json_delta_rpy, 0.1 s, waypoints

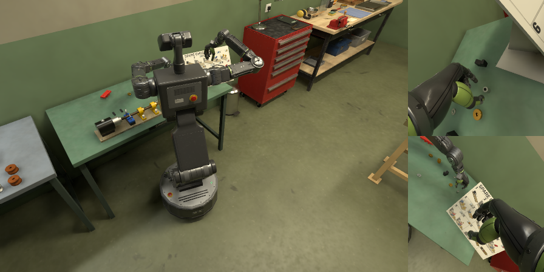R 402 -321 1157, 0 1 -100, 87 50 1, 34, tips 15 22 124, 21 71 125, 4 71 125, -12 72 122, -28 74 109. L 628 -69 913, -2 -1 -100, -91 42 1, 22, tips 15 -21 124, 15 -73 126, 6 -43 74, -10 -40 66, -21 -39 60. Base. Camera -1138 246 1980, 67 -23 -71, -32 -95 0

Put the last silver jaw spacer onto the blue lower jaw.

{"right": {"position": {"x": -0.1, "y": 0.8, "z": 0.2}, "thumb": {"thumb_x": -0.3, "thumb_y": 0.3, "thumb_z": -0.3}, "index": {"index_x": -0.1, "index_y": 0.0, "index_z": 0.5}, "middle": {"middle_x": 0.0, "middle_y": 0.2, "middle_z": 0.1}, "ring": {"ring_x": -0.2, "ring_y": -0.3, "ring_z": -0.5}, "little": {"little_x": 0.2, "little_y": -0.3, "little_z": 0.0}}, "left": {"position": {"x": 4.4, "y": -2.4, "z": -0.8}, "rotation": {"roll": 0.1, "pitch": -0.4, "yaw": 0.4}, "thumb": {"thumb_x": 0.2, "thumb_y": 0.0, "thumb_z": 0.0}, "index": {"index_x": -0.1, "index_y": -0.1, "index_z": 0.0}, "middle": {"middle_x": -0.1, "middle_y": 0.0, "middle_z": -0.2}, "ring": {"ring_x": -0.1, "ring_y": 0.1, "ring_z": 0.0}, "little": {"little_x": -0.5, "little_y": -0.1, "little_z": -0.6}}, "base": {"forward": 0.2, "left": -0.1, "turn_left": 0.0}}
